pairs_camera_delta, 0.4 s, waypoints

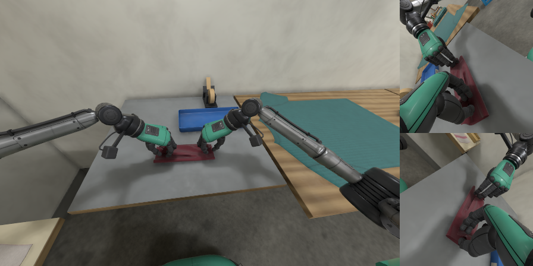R 40 63 515, -5 62 79, -99 7 -12, 14, tips 15 32 124, 24 61 126, 6 62 125, -10 40 66, -22 39 59. L -134 75 493, -4 61 79, -99 7 -10, 14, tips 15 -32 124, 23 -61 125, 6 -62 125, -10 -40 66, -22 -39 59. Base. Camera 430, 3 -72 -69

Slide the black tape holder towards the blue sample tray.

R: position x=+20 y=-1 z=-1 rotation rx=-2.4 ry=+0.2 rz=-0.3 grip=+1 thumb thumb_x=+0 thumb_y=+0 thumb_z=+0 index index_x=+0 index_y=+0 index_z=+0 middle middle_x=+0 middle_y=+0 middle_z=+0 ring ring_x=+0 ring_y=+0 ring_z=-1 little little_x=+0 little_y=+0 little_z=-1 | L: position x=-27 y=+5 z=-5 rotation rx=-1.7 ry=-0.1 rz=+0.0 grip=+1 thumb thumb_x=+0 thumb_y=+0 thumb_z=+0 index index_x=+0 index_y=-1 index_z=+0 middle middle_x=+0 middle_y=-1 middle_z=+0 ring ring_x=+0 ring_y=+0 ring_z=+0 little little_x=+1 little_y=+0 little_z=+0 | base forward=+0 left=+0 turn_left=+0.0
